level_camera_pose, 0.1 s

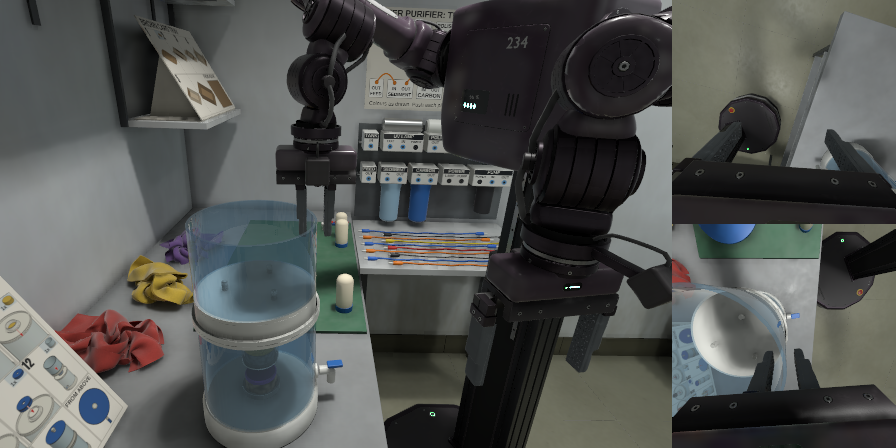R -24 218 541, 1 100 0, 99 -1 11, 26. L 210 274 319, 0 100 1, -98 0 -19, 110. Base. Camera 1322, 1 36 93, 100 -3 0
R494555385501600500599499511026 L553569330500600501402500481110 B500500500

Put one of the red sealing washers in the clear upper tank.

R494548386500600500599500511026
